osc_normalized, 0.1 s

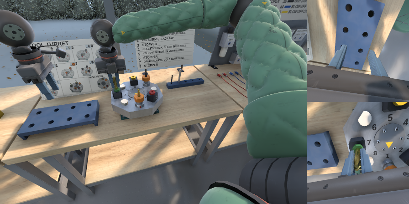R 653 -79 144, 0 1 -100, -9 -100 -1, 13. L 650 154 175, 1 0 -100, -99 17 -1, 51. Base. Camera 139 -34 459, 69 -32 -65, -41 -91 0

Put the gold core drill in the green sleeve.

[0.001, 0.000, 0.003, 0.000, 0.000, 0.000, 0.57, 0.000, 0.000, 0.000, 0.000, 0.000, 0.000, 0.08, 0.000, 0.000, 0.000]
